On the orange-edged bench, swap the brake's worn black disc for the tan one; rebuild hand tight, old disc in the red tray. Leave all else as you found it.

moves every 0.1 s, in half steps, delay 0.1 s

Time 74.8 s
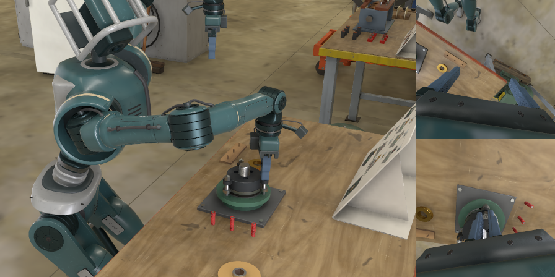C526 R540682567501600501511501401012e492619510 L505634686499600501503499600110e442594726

R503500500502382499500
R503502500502382499500
R501502502502382499500
R501502502500384500500e502508499
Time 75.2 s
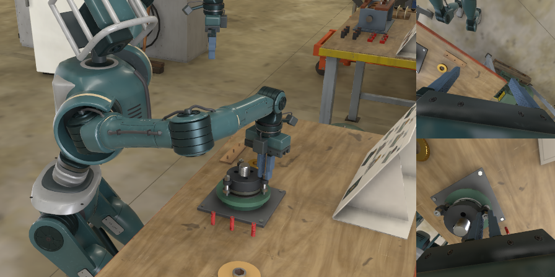C526 R540682567500600502590501456012e493623508 L505634686499600501503499600110e442594726

R501502502500382500500
R501502502500382500500
R503502503500382500500
R503502503501382502500
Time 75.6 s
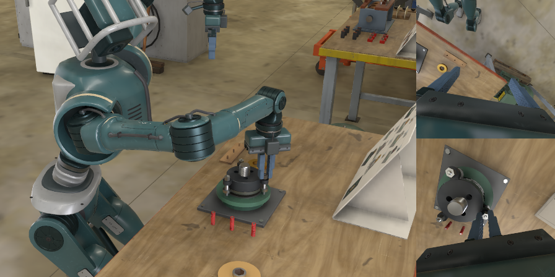C526 R540682567498600501590502543012e493625508 L505634686499600501503499600110e442594726

R503502503501382502500e500508497
R501502502502382499500
R501502502502382499500
R501502502500382500500
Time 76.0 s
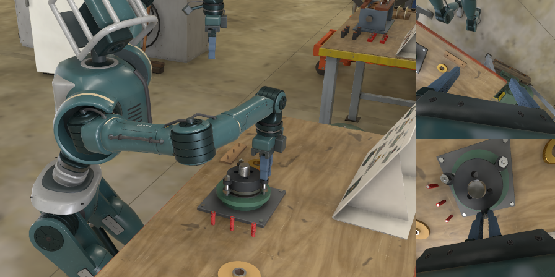C526 R540682567498600499523501597012e494627508 L505634686499600501503499600110e442594726

R501502502500382500500e503504503
R501502502500382500500
R500504500500390500500
R500504500500432500500
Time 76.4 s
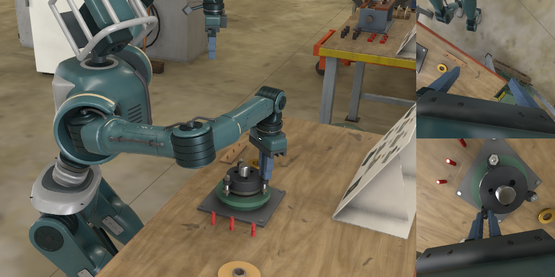C526 R540682567499600498448501585012e494628508 L505634686499600501503499600110e442594726

R500504500500476500500
hold
hold
R500504500500508500515
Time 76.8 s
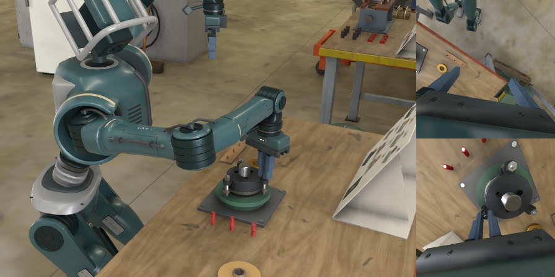C526 R540682567500600498432501573012e494629508 L505634686499600501503499600110e442594726

R500502500500518500512
R500502500500538500500
R500500500500560500500
R500498500500586500500e498488501
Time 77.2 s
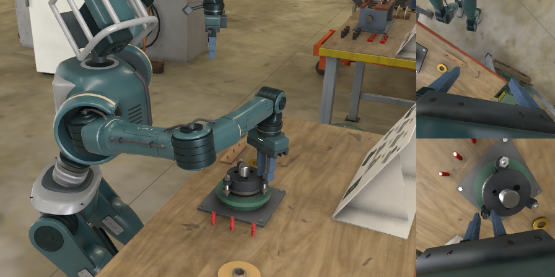C526 R540682567499600498448501586024e494629508 L505634686499600501503499600110e442594726

R500500500500606500500
R500500500500614500500
R498500501500618500500
R498498501500618500500e497488500
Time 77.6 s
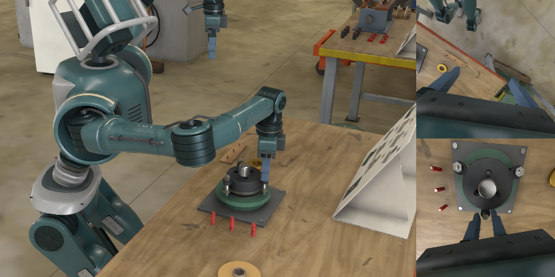C526 R540682567498600499526502597024e494627508 L505634686499600501503499600110e442594726

R500500500500618500500
R500500500500618500500
R503500500502618499500e498484504
R503500500500618500500
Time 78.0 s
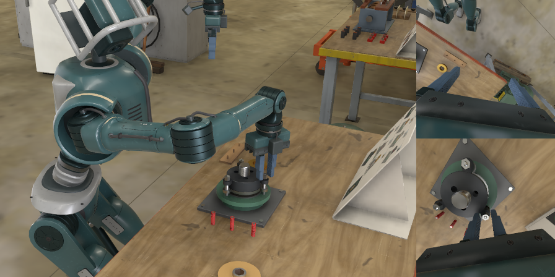C526 R540682567498600502596501529024e493624508 L505634686499600501503499600110e442594726

R500500500500618500500
R500502500500618500500
R500500500500618500500
R500498500500618500500
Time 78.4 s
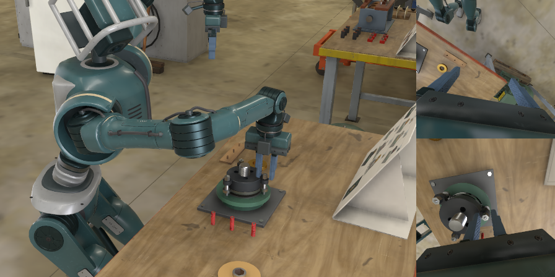C526 R540682567499600502588502453024e493623509 L505634686499600501503499600110e442594726

R502500499500618500500e495480504
R500500500500616500500
R500498500500616500500
R500500500500618500500
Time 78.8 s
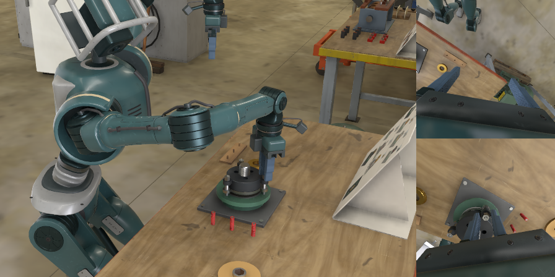C526 R540682567501600502519502402024e492619510 L505634686499600501503499600110e442594726

R500502500500618500500
R498502501498618501500
R498500501498618501500e497478508
R500500500500618500500
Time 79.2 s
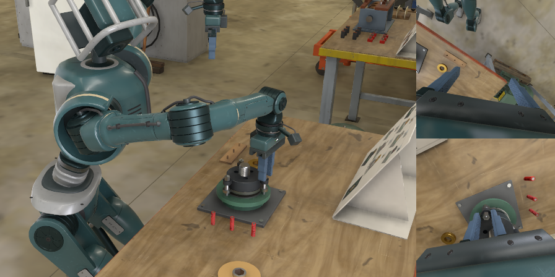C526 R540682567502600500435501424024e492617510 L505634686499600501503499600110e442594726

R499500498500610500500
R499500498500568500500
R500500500500524500500
R500500500
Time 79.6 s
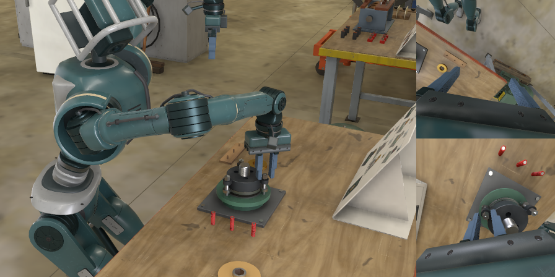C526 R540682567502600499402501478024e491613511 L505634686499600501503499600110e442594726

hold
R500500500500498500476
R499500498500492500500
R499500498500484500500
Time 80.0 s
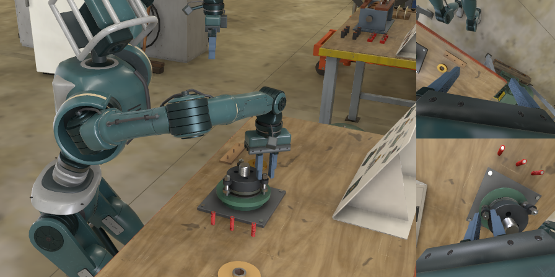C526 R540682567502600499403501477019e491613511 L505634686499600501503499600110e442594726

R500500500500464500500
R500500500500442500500
R500500500500416500500
R500500500500394500500e503510497
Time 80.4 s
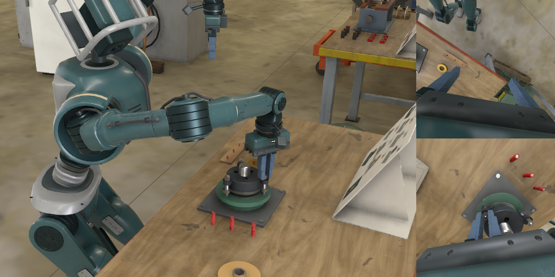C526 R540682567502600499416501446013e491615511 L505634686499600501503499600110e442594726

R500500500500384500500
R498500501500382500500
R498500501500382500500
R500500500500382500500
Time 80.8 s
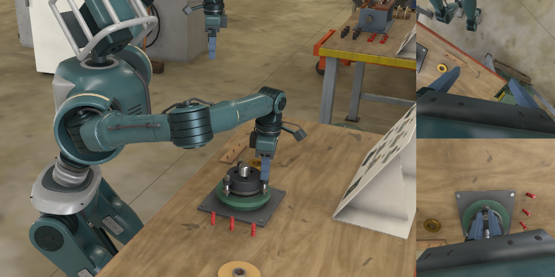C526 R540682567502600501488501401012e492618510 L505634686499600501503499600110e442594726

R500500500500382500500e503514497
R501502502500382500500
R500500500500382500500
R498500501500382500500e500508497
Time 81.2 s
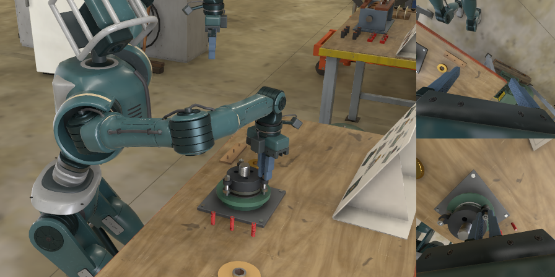C526 R540682567500600502578501437012e493622509 L505634686499600501503499600110e442594726

R498500501500382500500
R501500502501382502500
R498500501501382502500
R498500501500382500500e502506499
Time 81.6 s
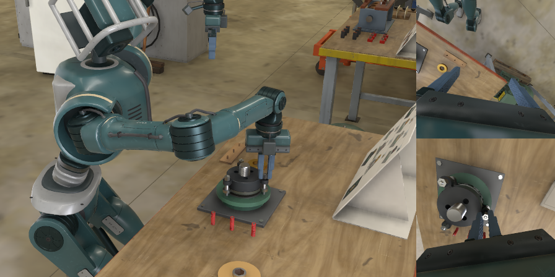C526 R540682567498600502599501511012e493624508 L505634686499600501503499600110e442594726

R498500501500382500500
R498500501500382500500
R498500501501382502500
R498498501501382502500
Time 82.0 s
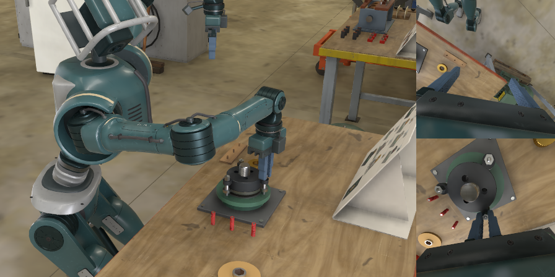C526 R540682567498600500544501590012e494627508 L505634686499600501503499600110e442594726

R498498501500382500500e500504500
R500498500500382500500
R500498500500382500500
R500498500500390500500
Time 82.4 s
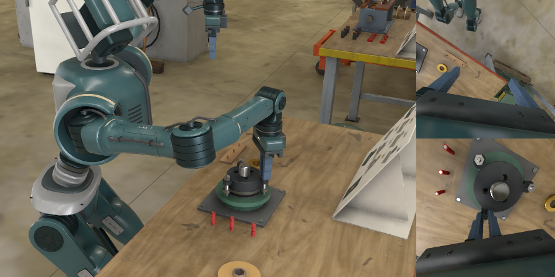C526 R540682567499600498457501590012e494629508 L505634686499600501503499600110e442594726

R500500500500432500500
R500500500500476500500
hold
hold
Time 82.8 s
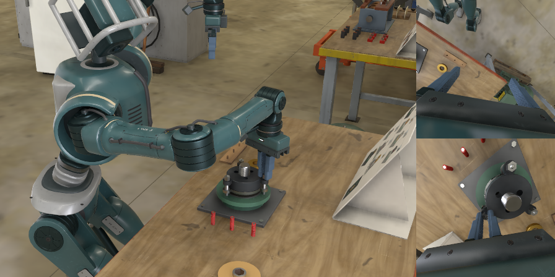C526 R539682567500600498432501573012e494630508 L505634686499600501503499600110e442594726

R500500500500508500514
R499500498500518500512
R499500498500536500500e498488501
R500500500500558500500
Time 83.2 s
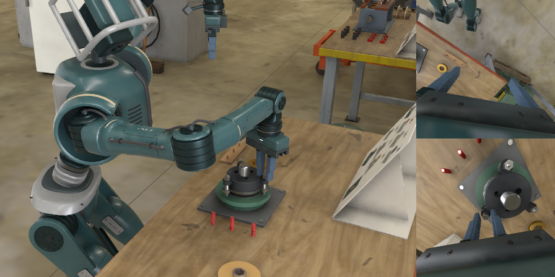C526 R539682567499600498440501580024e494630507 L505634686499600501503499600110e442594726

R500498500500584500500
R499500498500606500500
R499500498500616500500
R498500501500618500500
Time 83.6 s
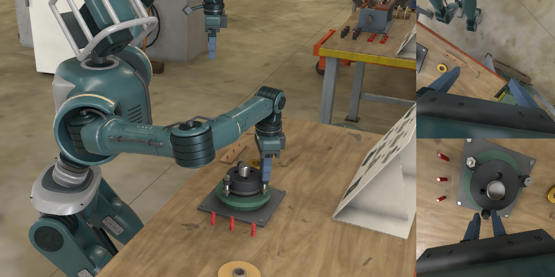C526 R539682567498600499504501600024e493628508 L505634686499600501503499600110e442595726

R500500503500618500500e498488501
R501500502500618500500
R500500500500618500500
R501500502500618500500e497490500
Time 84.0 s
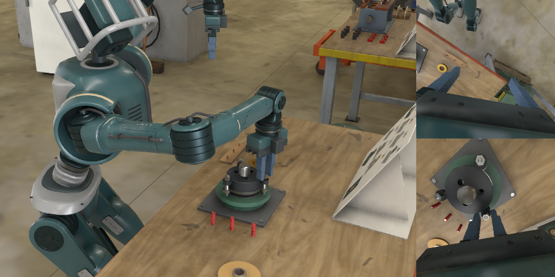C526 R540682567498600501587502550024e493626508 L505634686499600501503499600110e442594726

R501500502500618500500
R498500501500616500500e497484503
R500500500500616500500
R500500500500618500500
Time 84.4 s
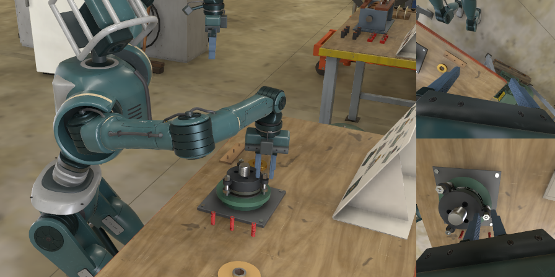C526 R540682567499600502597502475024e493623509 L505634686499600501503499600110e442594726

R500500500500618500500
R500500500500618500500e497484503
R500500500499618498500
R500498500499618498500
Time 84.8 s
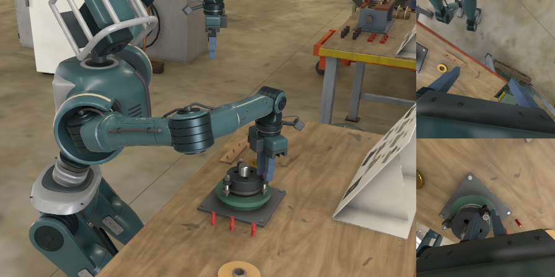C526 R540682567502600502530501404024e492620509 L505634686499600501503499600110e442594726

R500500500500618500500
R501500502500618500500e497484505
R500500500500618500500
R500498500500618500500
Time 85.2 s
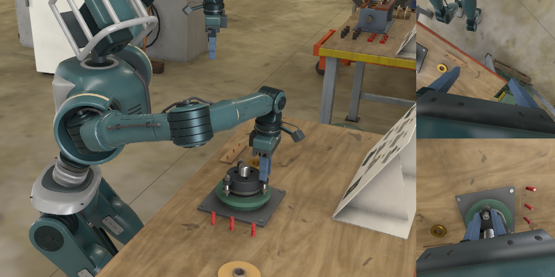C526 R540682567502600500453501412024e492617510 L505634686499600501503499600110e442594726

R502498499500618500500e497480508
R502500499500610500500
R500500500500568500500
hold
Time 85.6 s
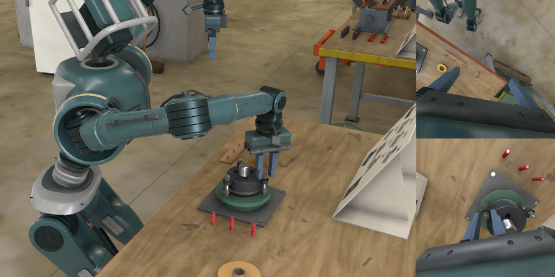C526 R540682567502600498403501474024e491614511 L505634686499600501503499600110e442594726

hold
hold
R502500499500496500476
R502500499500492500500
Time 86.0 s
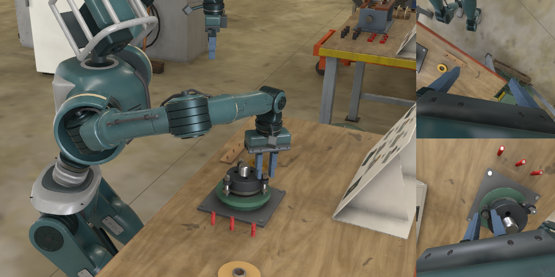C526 R540682567501600498403501477024e491613511 L505634686499600501503499600110e442594726

R502500499500482500500
R500500500500466500500
R502500499500434500500
R502500499500404500500
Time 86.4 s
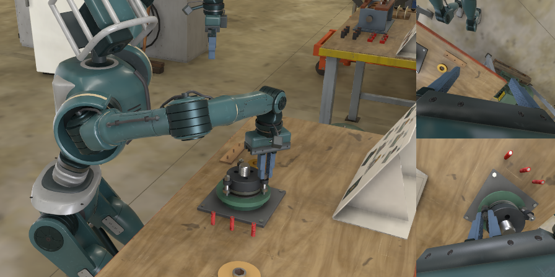C526 R540682567502600499410501457013e491614511 L505634686499600501503499600110e442594726

R502500499500390500500e502510496
R500502500500388500500
R500502500500388500500
R500502500500388500500
